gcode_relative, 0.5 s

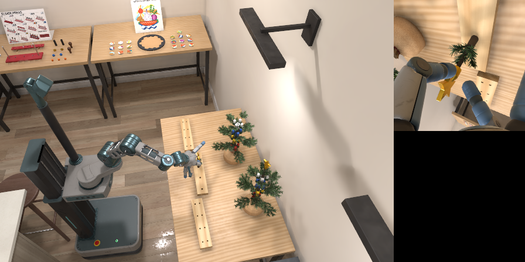R 733 20 145, 42 45 -79, -72 69 0, 20, tips 0 -19 157, 124 0 138, 0 19 158, -124 0 138. Base. Camera 638 -983 1665, 7 63 -77, 99 -12 -1

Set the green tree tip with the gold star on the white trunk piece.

G91 G1 X15.4 Y15.5 Z-28.2 A-0.2 B0.0 C0.3 S20.0
